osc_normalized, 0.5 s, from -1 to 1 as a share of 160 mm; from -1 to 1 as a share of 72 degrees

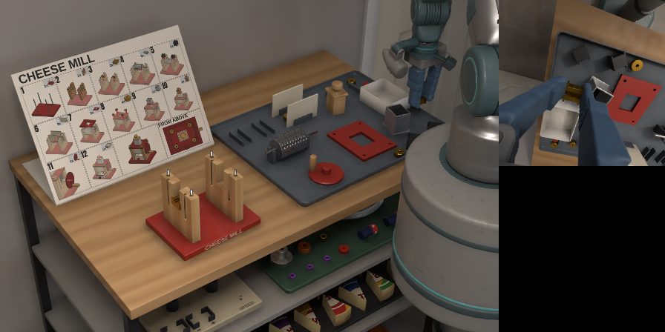R 461 -256 86, 0 0 -100, -3 100 0, 26. Base. Camera -759 1073 1165, 67 -46 -59, -56 -83 1

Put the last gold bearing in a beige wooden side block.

[-0.012, 0.534, 0.232, 0.000, 0.000, 0.000, 1.00, 0.000, 0.000, 0.000]
